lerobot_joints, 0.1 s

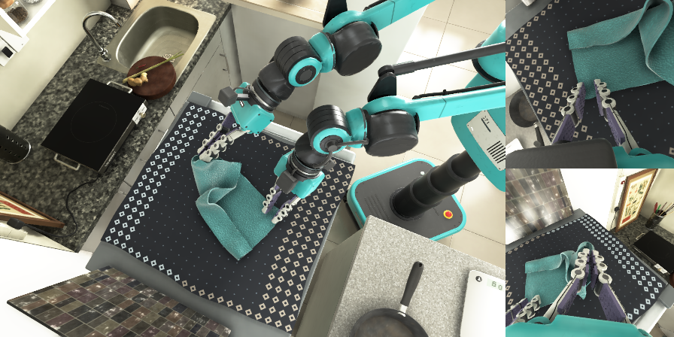R joints -1 47 103 9 36 1, 915 -137 1440, 80 11 -59, 0 -98 -18, 3. L joints -18 54 104 -21 67 44, 823 7 1331, 47 19 -86, 37 -93 0, 19. Torso joints 478. Camera 888 166 2041, -7 -36 -93, -94 35 -6
{"right_j1.pos": -1.1, "right_j2.pos": 46.7, "right_j3.pos": 103.1, "right_j4.pos": 9.5, "right_j5.pos": 36.3, "right_j6.pos": 1.4, "right_grip.pos": 2, "left_j1.pos": -18.1, "left_j2.pos": 54.1, "left_j3.pos": 103.7, "left_j4.pos": -20.7, "left_j5.pos": 67.3, "left_j6.pos": 44.3, "left_grip.pos": 16, "t1.pos": 478.4}

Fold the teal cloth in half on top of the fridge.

{"right_j1.pos": -1.2, "right_j2.pos": 46.7, "right_j3.pos": 103.1, "right_j4.pos": 9.3, "right_j5.pos": 36.3, "right_j6.pos": 1.6, "right_grip.pos": 0, "left_j1.pos": -18.1, "left_j2.pos": 54.2, "left_j3.pos": 103.9, "left_j4.pos": -20.7, "left_j5.pos": 67.4, "left_j6.pos": 44.2, "left_grip.pos": 8, "t1.pos": 478.3}
